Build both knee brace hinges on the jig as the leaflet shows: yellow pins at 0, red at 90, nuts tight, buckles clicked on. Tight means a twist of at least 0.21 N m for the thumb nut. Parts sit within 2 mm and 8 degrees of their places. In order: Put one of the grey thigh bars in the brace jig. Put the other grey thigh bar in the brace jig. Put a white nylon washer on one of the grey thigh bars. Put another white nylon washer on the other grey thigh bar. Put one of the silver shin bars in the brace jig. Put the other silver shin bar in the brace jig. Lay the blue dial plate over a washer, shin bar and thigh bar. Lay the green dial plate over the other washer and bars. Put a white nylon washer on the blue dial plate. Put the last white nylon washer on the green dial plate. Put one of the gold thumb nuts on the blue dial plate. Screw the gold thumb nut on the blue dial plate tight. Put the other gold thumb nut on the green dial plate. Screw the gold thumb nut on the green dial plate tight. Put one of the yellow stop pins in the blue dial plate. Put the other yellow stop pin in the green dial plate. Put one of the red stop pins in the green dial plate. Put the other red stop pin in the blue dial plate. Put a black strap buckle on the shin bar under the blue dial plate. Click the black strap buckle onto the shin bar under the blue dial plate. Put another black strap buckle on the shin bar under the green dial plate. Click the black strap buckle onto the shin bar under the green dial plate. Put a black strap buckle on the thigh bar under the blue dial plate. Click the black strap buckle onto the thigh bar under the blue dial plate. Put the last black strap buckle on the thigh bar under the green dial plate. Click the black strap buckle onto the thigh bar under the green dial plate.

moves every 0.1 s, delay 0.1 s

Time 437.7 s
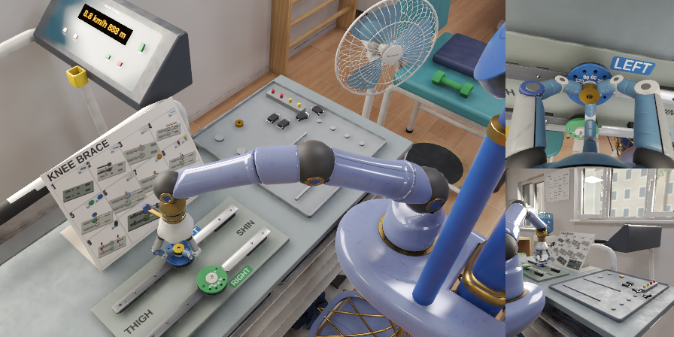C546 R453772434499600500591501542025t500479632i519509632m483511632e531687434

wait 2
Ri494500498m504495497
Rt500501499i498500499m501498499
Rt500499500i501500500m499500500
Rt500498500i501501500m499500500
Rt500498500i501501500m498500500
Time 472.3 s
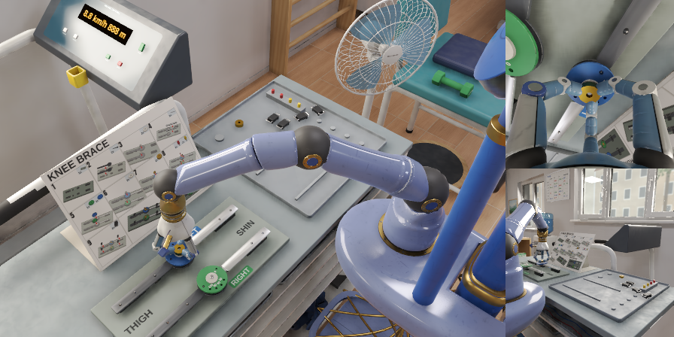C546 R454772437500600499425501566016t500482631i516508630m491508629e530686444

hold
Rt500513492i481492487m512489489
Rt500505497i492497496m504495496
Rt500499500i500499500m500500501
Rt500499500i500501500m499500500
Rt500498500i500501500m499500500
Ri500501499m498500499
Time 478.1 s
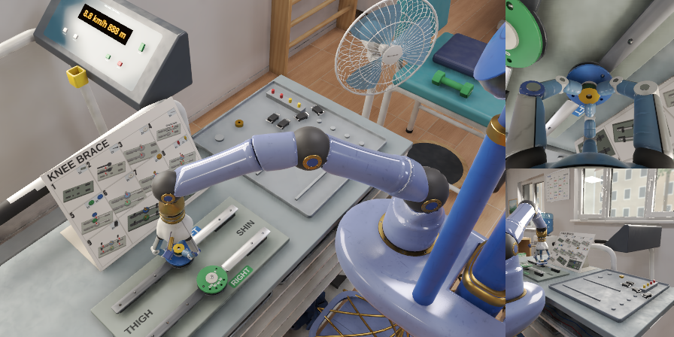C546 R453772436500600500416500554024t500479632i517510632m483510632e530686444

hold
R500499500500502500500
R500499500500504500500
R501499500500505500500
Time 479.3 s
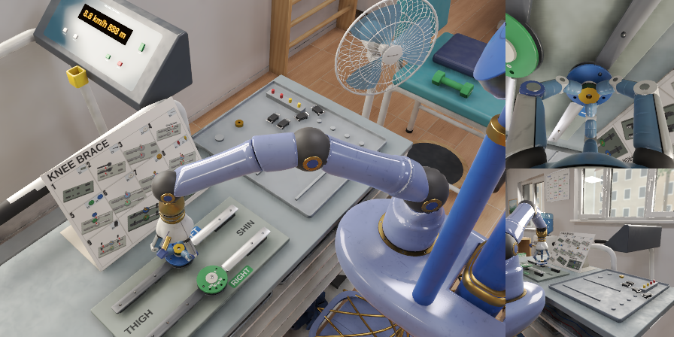C546 R453772436500600500426500567024t500479632i517508632m484512632e530686443

R500499500500505500500
R500498500500506500500
R500498500500506500500
R500499500500504500500i487499493
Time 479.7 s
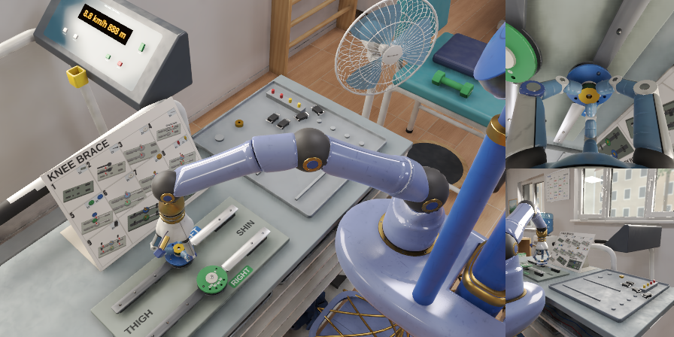C546 R453772436500600500431500573024t500479632i518508631m484511632e530687443

R500499500500503500500
hold
R500499500500502500500
R500499500500503500500m509489493
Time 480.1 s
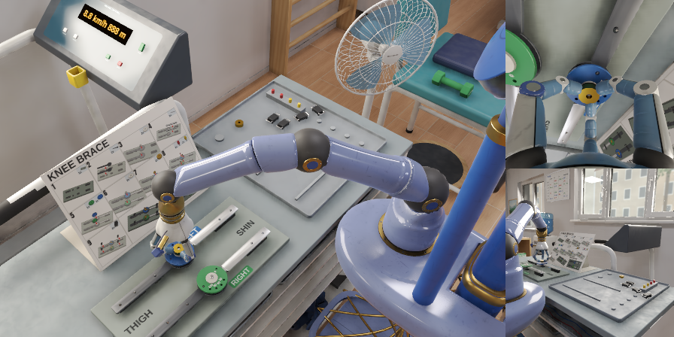C546 R453772436500600500434500575024t500479632i517508631m484512632e530687443

hold
R500498500500502500500
R500498500500503500500
Ri487500493m508488492
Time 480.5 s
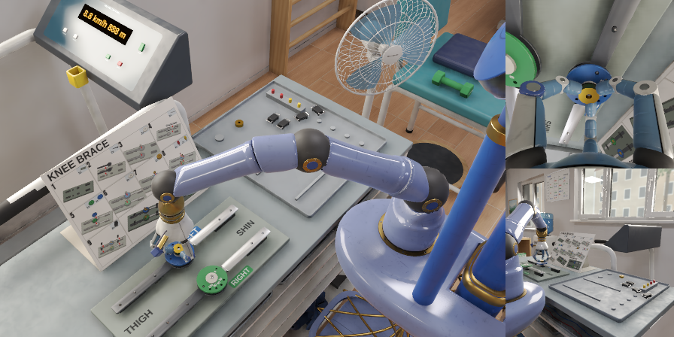C546 R453772436500600500436500577024t500479632i517508631m484511632e530687442

R500499500500502500500
R500499500500503500500
hold
R501499500500502500500
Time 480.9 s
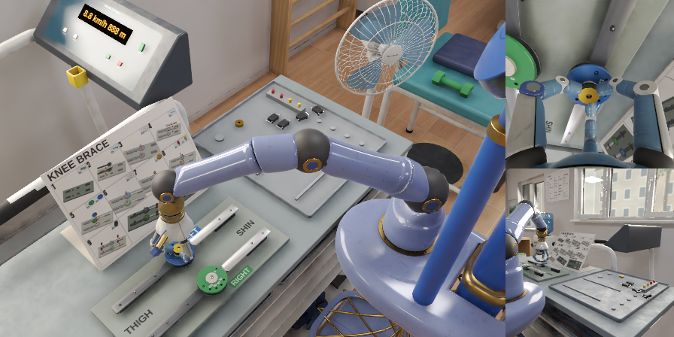C546 R453772436500600500439500579024t500479632i517509631m484511632e530687442

R501499500500503500500
R500499500
R500499500500503500500
hold
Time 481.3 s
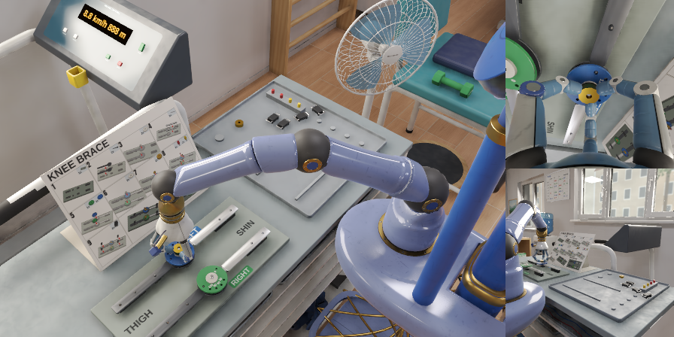C546 R453772436500600500440500580024t500479632i517509631m484511632e530687442

R500499500500503500500
R500500500500500500500i487500494m507487492
hold
hold
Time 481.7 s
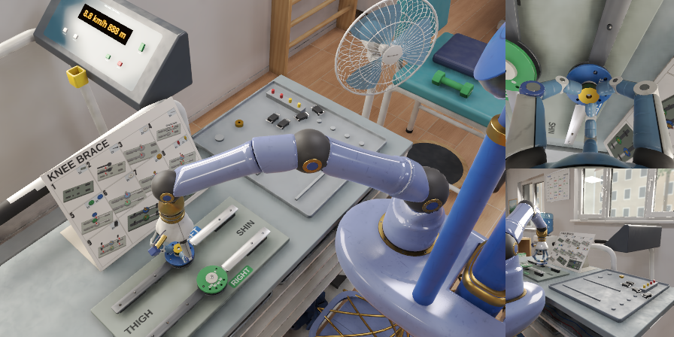C546 R453772436500600500441500581024t500479632i516509631m484511632e530687442

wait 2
Rt500504498i494499498m505494497
Rt500500501i499500500m501500500
Rt500499500i501500500m499500500
Rt500498500i501501500m498500500
Rt500498499i501502499m498500499
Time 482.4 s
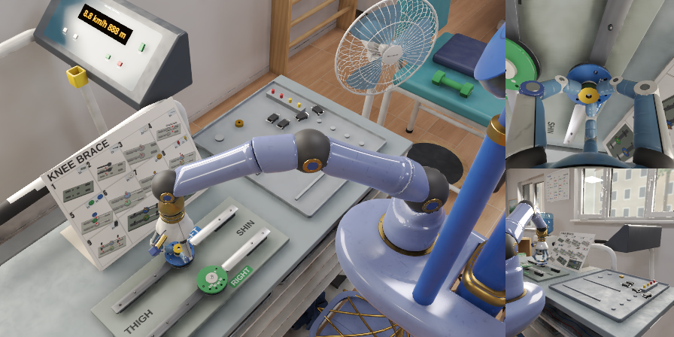C546 R453772436500600500441500581027t500477632i518509632m483512633e530687442

Rt500497499i502502499m497501499
Rt500494500i506504500m493503500
Rt500496501
Ri505503501m496501501
Ri502501501
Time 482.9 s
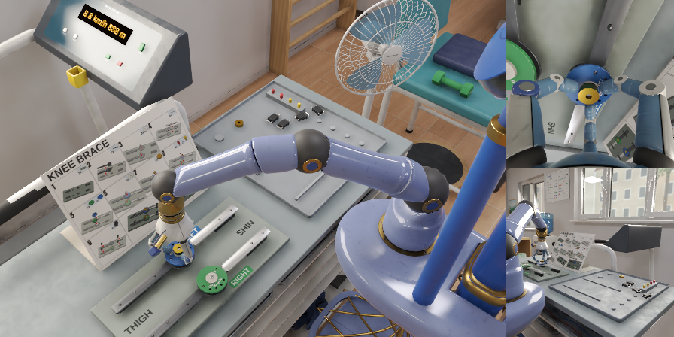C546 R453772436500600500441500581038t500472632i523513632m477514632e530687442

hold
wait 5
R500496500
R500493500
R501489500
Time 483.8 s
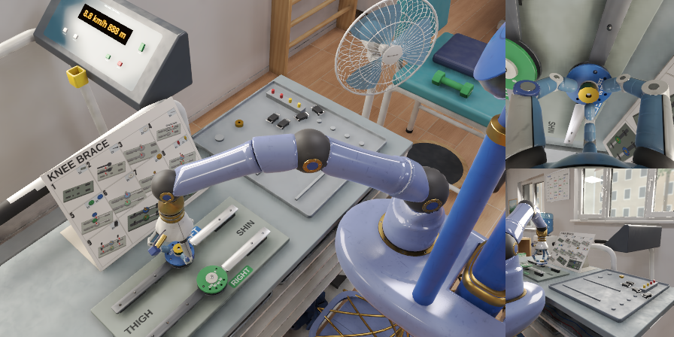C546 R453771436500600500441500581041t500472633i525514632m475514633e530687442

R501486502
R504485506
R508485512
R514486521
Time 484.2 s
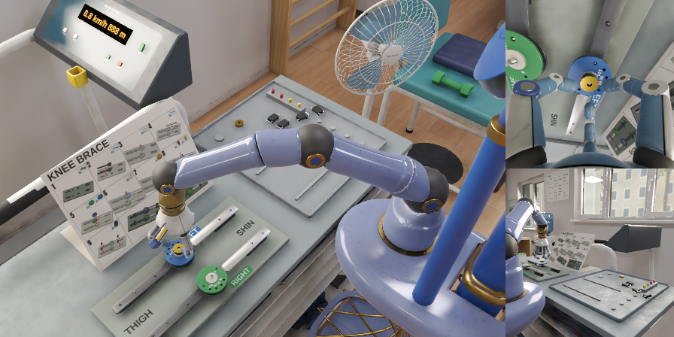C546 R454765438500600500441500581041t500472633i525514632m475514633e532684443

R518488529500499500500
R521490535500498500500
R522492539500498499500
R520495540500497499500
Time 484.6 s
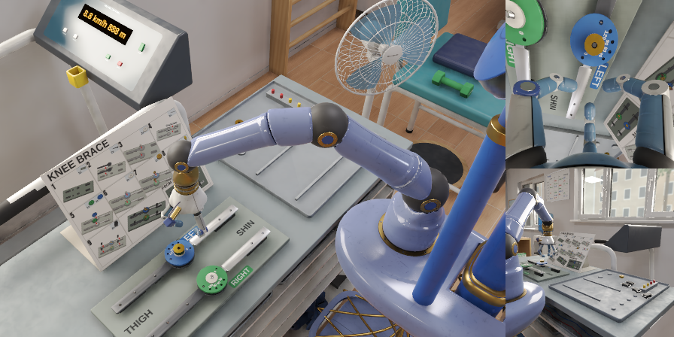C546 R462760451499600500440500580041t500472633i525514632m475514633e538674448

R519497540500495499500
R519499541500494499500
R519499541500494500500
R519500540501494500500
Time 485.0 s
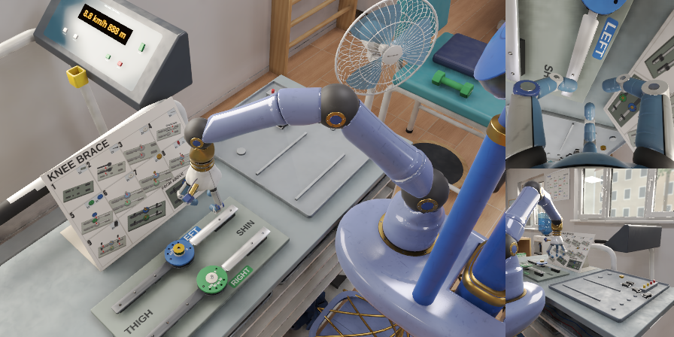C546 R470759469500600499434500575041t500472633i525514632m475514633e544667457

R519500540501494500500
R519501539500494499500
R519501540500494499500
R520502541500494500500
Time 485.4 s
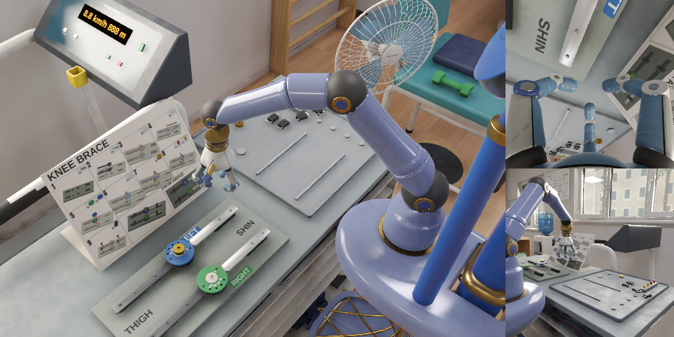C546 R479760486500600500427500569041t500472633i525514632m475514633e549664464

R519501541500494500500
R519502541500494500500
R517502540501494500500
R515503542501495500500
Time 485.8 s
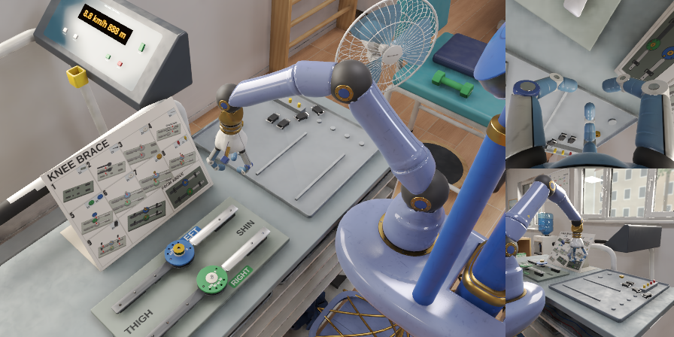C546 R487761505500600499421500561041t500472633i525514632m475514633e553663473

R511503543501495500500
R508505544502495501500
R504506545502496501500
R502506544502497501500
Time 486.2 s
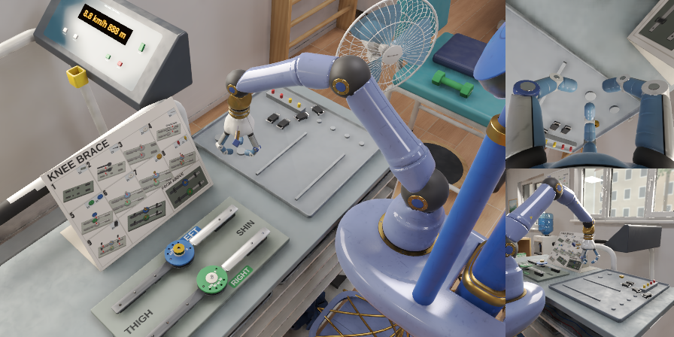C546 R491762524499600501417498555041t500472633i525514632m475514633e554666481

R500507543502497502500
R501506544503496502500
R502505545503496502500
R502506545503497502500
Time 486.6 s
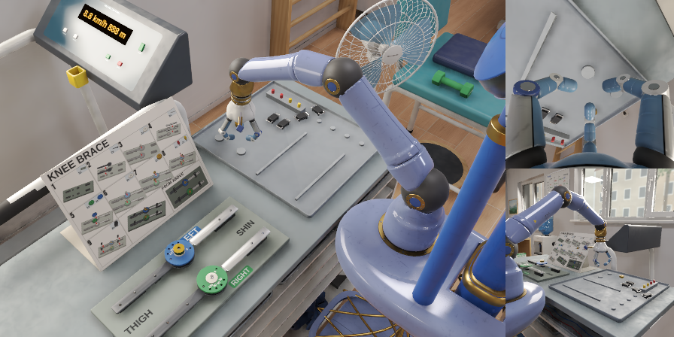C546 R491765543497600504414495550041t500472633i525514632m475514633e552674491

R503507543503497502500
R502506540502496502500
R501506536502497502500
R500507529502498501500
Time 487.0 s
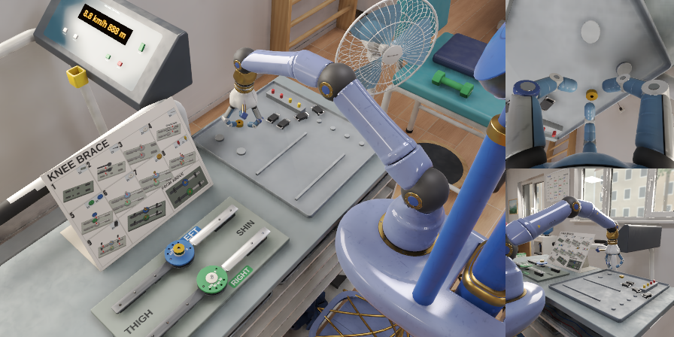C546 R492768562494600506411492546041t500472633i525514632m475514633e552684501

R499508522502499501500
R498509516
R498510513
R498510511
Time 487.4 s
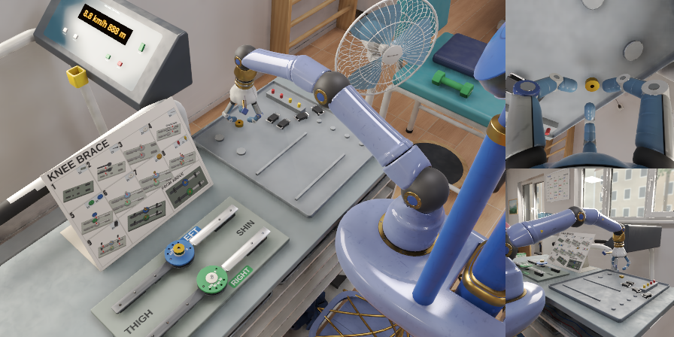C546 R491772571493600507411491544041t500472633i525514632m475514633e551695507

R499509509
R499507507
R499504505
hold
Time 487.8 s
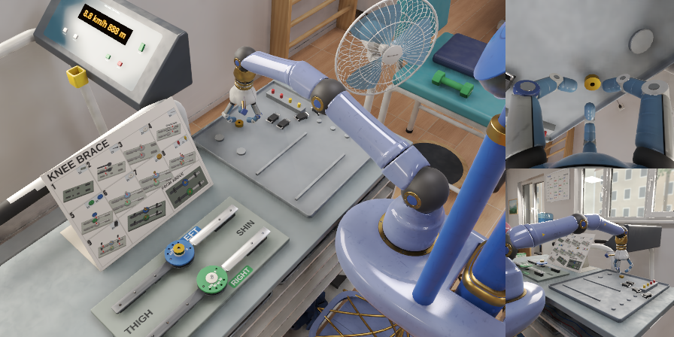C546 R491775575493599507411491544041t500472633i525514632m475514633e550702510

R500500501
R500500500
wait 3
R499501500
R499503500t500499500i501501500m499500500
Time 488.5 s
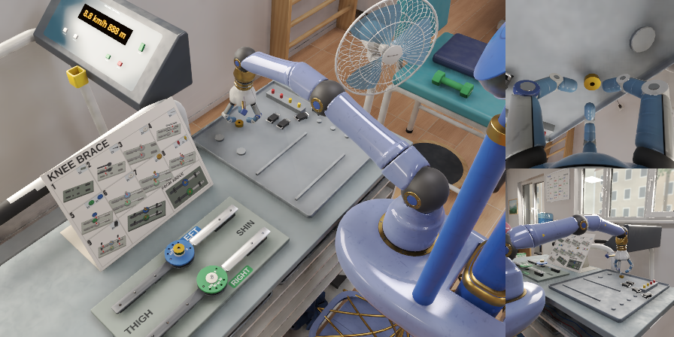C546 R491776575493599508411490544041t500472633i525514632m475514633e550704510

R498505500
R498505501
R498505501
R499505500
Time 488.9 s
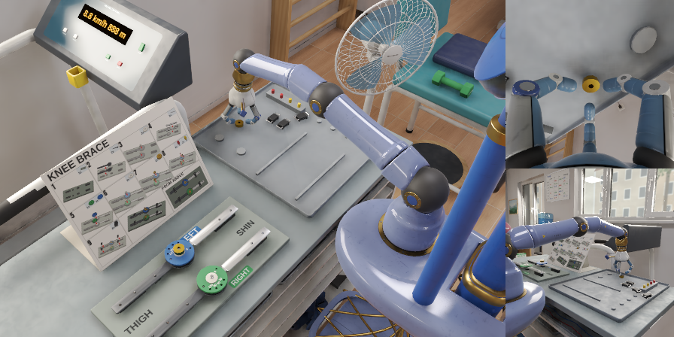C546 R490777575493599508411490544042t500471633i525515633m475514633e549706510

R499505500
R498505501
R498505501
R499505500
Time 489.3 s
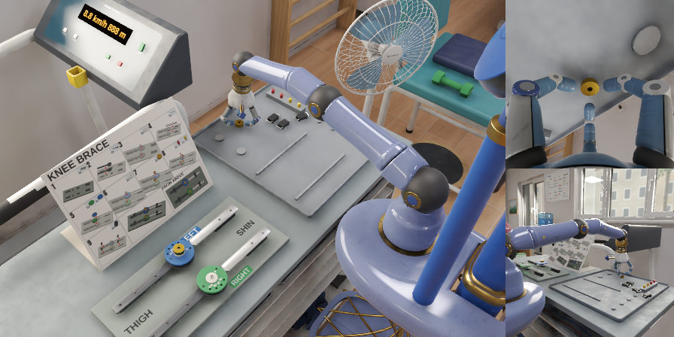C546 R489780575493599508411490544043t500471633i526515633m475514633e548709511

R500505500
R501505500
R500505501
R500504501
